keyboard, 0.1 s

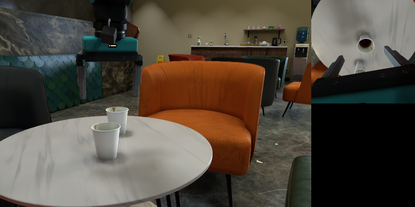R -103 97 573, -5 99 13, -93 0 -36, 110. Camera 818, 0 21 98, 100 -1 0

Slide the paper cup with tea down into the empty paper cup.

> a3 f9 w4
